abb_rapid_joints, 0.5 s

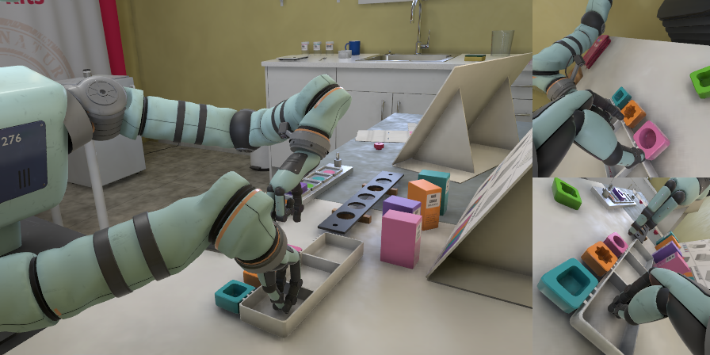R joints 87 12 -41 56 100 -86 -12, 598 114 15, 0 0 -100, 6 100 0, 0, tips 11 41 102, 18 38 104, 4 40 104. L joints 64 61 -25 91 140 -111 -18, 543 230 76, 0 0 -100, 7 100 0, 33, tips 13 -8 105, 13 -70 105, 5 -37 62. Torso joints 129. Base. Camera 873 -328 384, -51 79 -33, 85 53 -5
T_ROB_R: MoveAbsJ [86.8,11.7,-41.3,56.5,100.1,-86.3,-12.0], vmax, fine, tool0;
T_ROB_R: g_MoveTo 0.0;
T_ROB_R: Set_thumb [11.4,41.4,102.1];
T_ROB_R: Set_index [17.7,37.8,103.9];
T_ROB_R: Set_middle [3.7,39.9,103.9];
T_ROB_L: MoveAbsJ [64.2,60.6,-24.9,90.9,140.5,-111.0,-18.3], vmax, fine, tool0;
T_ROB_L: g_MoveTo 32.6;
T_ROB_L: Set_thumb [12.7,-8.4,104.5];
T_ROB_L: Set_index [13.1,-70.5,105.5];
T_ROB_L: Set_middle [5.3,-36.7,62.3];
Set_torso [129.3];
Set_base [0.0,0.0,0.0];

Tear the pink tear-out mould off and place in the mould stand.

T_ROB_R: MoveAbsJ [86.7,11.7,-41.3,56.3,100.1,-86.2,-12.1], vmax, fine, tool0;
T_ROB_R: g_MoveTo 0.1;
T_ROB_R: Set_thumb [15.9,61.9,90.2];
T_ROB_R: Set_index [15.7,23.8,95.3];
T_ROB_R: Set_middle [4.2,32.5,100.0];
T_ROB_L: MoveAbsJ [59.4,59.3,-23.7,92.5,135.5,-107.3,-20.3], vmax, fine, tool0;
T_ROB_L: Set_thumb [12.0,-8.0,104.5];
T_ROB_L: Set_index [13.2,-70.3,105.5];
T_ROB_L: Set_middle [5.3,-36.7,61.6];
Set_base [0.0,-0.2,0.0];
